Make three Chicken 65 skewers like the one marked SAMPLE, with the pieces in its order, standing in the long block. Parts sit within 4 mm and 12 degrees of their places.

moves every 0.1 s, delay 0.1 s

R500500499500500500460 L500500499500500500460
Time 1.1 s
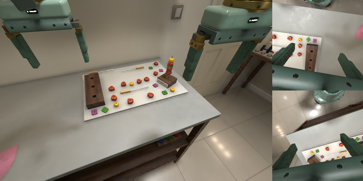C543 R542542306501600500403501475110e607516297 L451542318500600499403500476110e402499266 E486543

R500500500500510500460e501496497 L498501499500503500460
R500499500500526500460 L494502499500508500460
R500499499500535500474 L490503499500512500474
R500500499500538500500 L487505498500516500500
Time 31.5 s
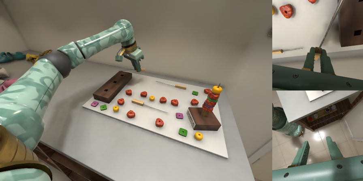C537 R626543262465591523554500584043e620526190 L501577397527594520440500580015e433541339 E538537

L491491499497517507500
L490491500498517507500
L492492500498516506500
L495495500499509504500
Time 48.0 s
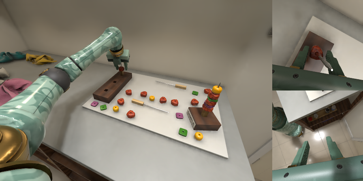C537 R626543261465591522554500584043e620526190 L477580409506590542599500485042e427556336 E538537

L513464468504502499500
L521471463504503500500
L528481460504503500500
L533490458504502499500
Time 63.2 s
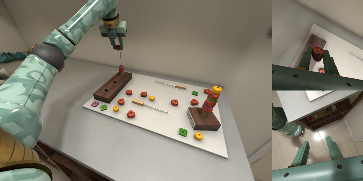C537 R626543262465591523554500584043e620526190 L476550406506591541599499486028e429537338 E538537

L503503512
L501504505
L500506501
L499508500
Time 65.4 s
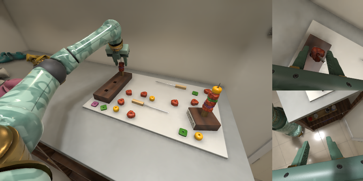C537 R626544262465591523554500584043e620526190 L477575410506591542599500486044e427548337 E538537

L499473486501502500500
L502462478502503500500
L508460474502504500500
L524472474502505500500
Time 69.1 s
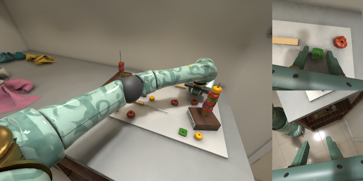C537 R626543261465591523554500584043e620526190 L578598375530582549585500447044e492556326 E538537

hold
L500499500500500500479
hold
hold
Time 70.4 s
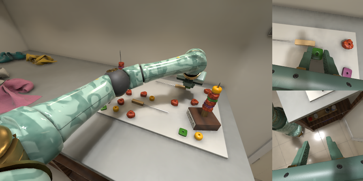C537 R626543261464591523554500584043e620526190 L565589378529582550586500449028e479554333 E538537

L452477513500498501500
L453479512499498501500
L452478513499498500500
L452478513500498500500
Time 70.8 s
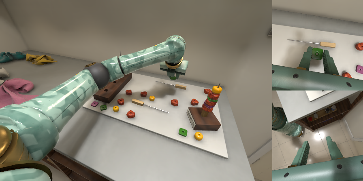C537 R626543261464591523554500584043e620526190 L545579384528582550587500451028e462552339 E538537

L453479513500498501500
L451480513500498501500
L451480513499498500500
L451480513499498500500
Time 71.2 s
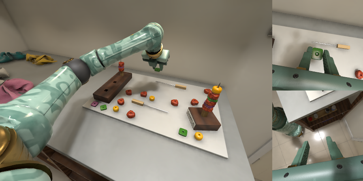C537 R626543261464591523554500584043e620526190 L524570389526582551589500454028e445549340 E538537

L452480513500497500500
L453480513
L452480513500498501500
L451481513499498501500
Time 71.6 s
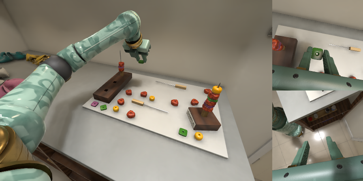C537 R626543261464591523554500584043e620526190 L503561395525582552590500457028e430546338 E538537

L453481512500498500500
L456482512500498500500
L461485510500498500500
L471488508
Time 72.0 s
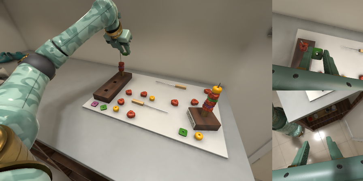C537 R626543262464591523554500584043e620526190 L483553401523582552591500459028e419543335 E538537

L480491505500499500500
L490496502
hold
hold
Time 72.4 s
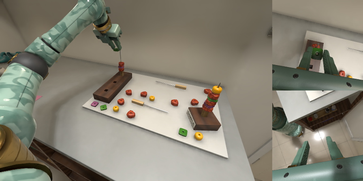C537 R626543261465591523554500584043e620526190 L474549403523582552592500460028e416542333 E538537

hold
hold
L505499509e509497504
L510500517e515496506
L509502516e515498506
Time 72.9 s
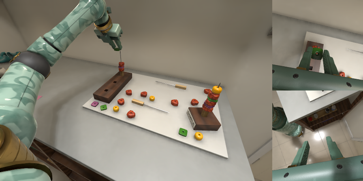C537 R626543262465591523554500584043e620526190 L475550406523582552592499460028e417541334 E538537

L506502511
L502504505
L500506501
L500508500
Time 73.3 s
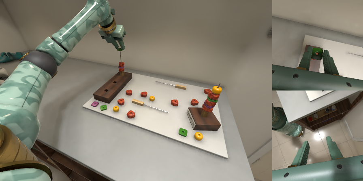C537 R626544262465591523554500584043e620526190 L477552410523582552592500461028e422541336 E538537

L500511500
L500519499
L500526499
L499529500
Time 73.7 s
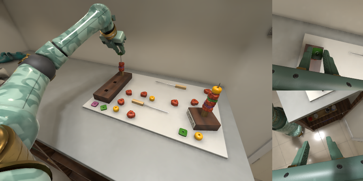C537 R626544262464591523554500584043e620526190 L478559410523582553592500461028e420544335 E538537

L499527500
L500518499
L500509499500500500516
L500503500
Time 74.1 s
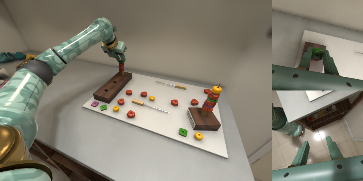C537 R626544262465591523554500584043e620526190 L477569410523582553592500461028e417548334 E538537

hold
L500500499
hold
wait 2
L496488492499497500500
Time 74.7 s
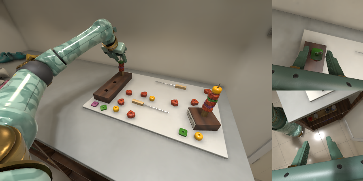C537 R626544262465591523554500584043e620526190 L478569410523582553592500461044e417548333 E538537

L494478482498493501500
L500476469497490501500
L509483460496489501500
L521499460496488501500
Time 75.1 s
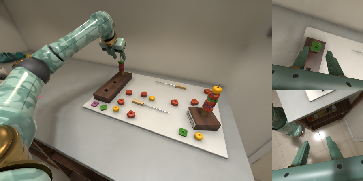C537 R626543262465591523554500584043e620526190 L477562403517583552595500469044e416545333 E538537

L530516464496488501500
L535526467495488501500
L536528469495488501500
L535528470495488501500
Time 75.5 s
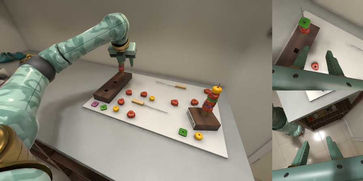C537 R626544262465591522554500584043e620526190 L489567387507586550599500487044e421545335 E538537

L534529471495488500500
L531530473496489500500
L525528478496490500500
L517523485497493500500
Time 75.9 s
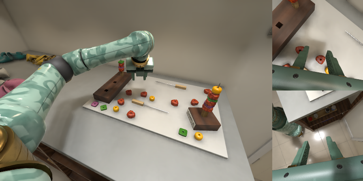C537 R626544262465591522554500584043e620526190 L503580375498589545600500505044e435546339 E538537

L509518491498495499500
L503509496
L500503499
hold
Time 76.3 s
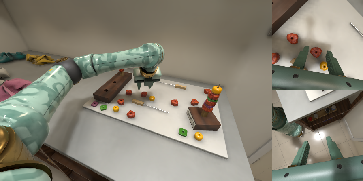C537 R626544262465591522554500584043e620526190 L508588370495591542599500513044e440548340 E538537

hold
L499505499
L499511499
L500515500
